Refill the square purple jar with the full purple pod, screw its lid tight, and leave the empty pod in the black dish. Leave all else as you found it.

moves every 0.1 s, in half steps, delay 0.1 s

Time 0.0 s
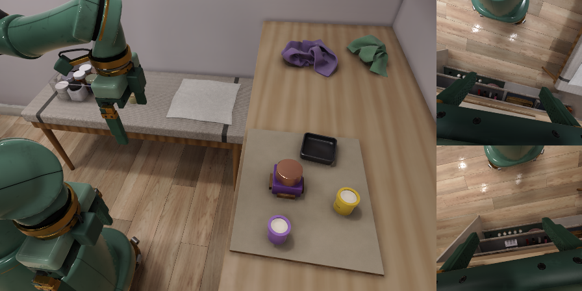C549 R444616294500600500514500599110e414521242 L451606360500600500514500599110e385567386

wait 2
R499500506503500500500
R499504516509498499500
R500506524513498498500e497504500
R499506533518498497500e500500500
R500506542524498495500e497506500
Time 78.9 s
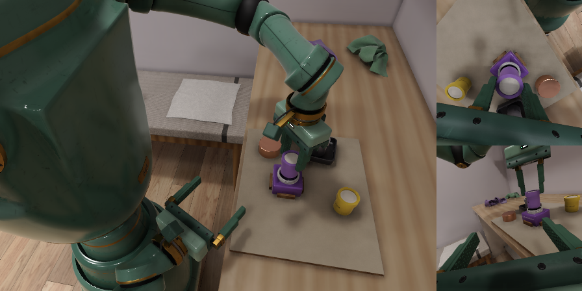C549 R495634333564500577577500436110e442604227 L535627349500600500455500589043e515577419

L498504501
L500506500
L500506500
L500506500
L500506500
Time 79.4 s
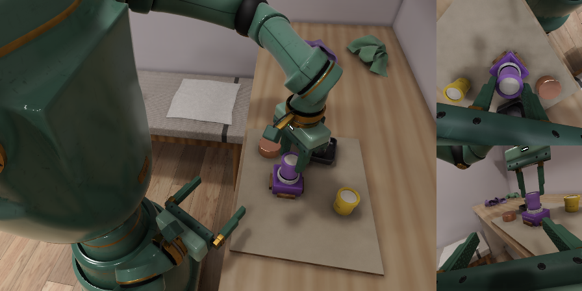C549 R495634333564500577577500436110e442604227 L535629349500600500455500589043e515578419

L498508501
L500510503
L501510502
L501510502
L500510500e493514497
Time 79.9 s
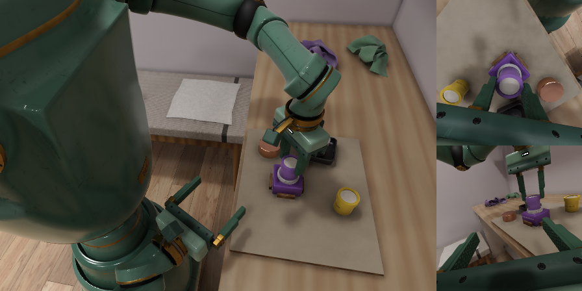C549 R495633333564500577577500436110e442604227 L535631349500600500455500589043e514580419

L500510503
L500510503
L500512503
L498512501
L498512501
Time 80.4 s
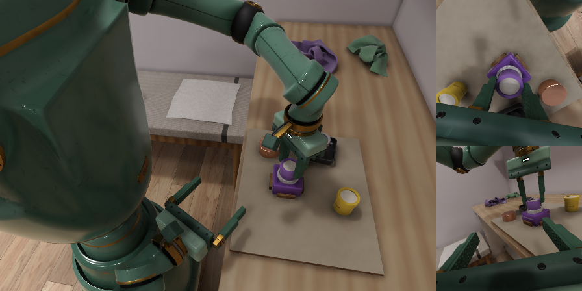C549 R495634333564500577577500436110e442604227 L535634349500600499455500589043e513583418

L498510501
L498508501
L498508501
L498506501
L500504500
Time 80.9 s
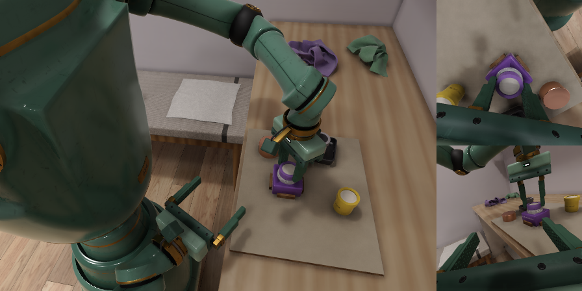C549 R495634333564500577577500436110e442604228 L535637349500600500455500589043e512584418

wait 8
L500500500500500500522
hold
hold
hold
hold
hold
hold
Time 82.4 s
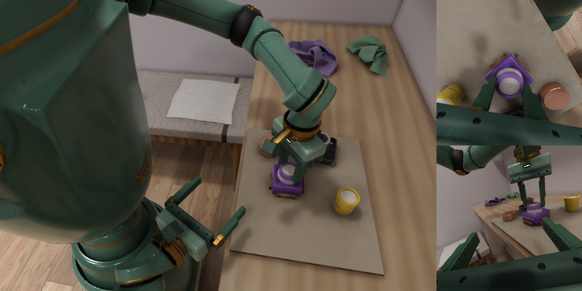C549 R495634333564500577577500436110e442604228 L535637349500600500455500589065e512585418

hold
L498498501
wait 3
L499490498
L498478501499500498503
L497472510500498500500
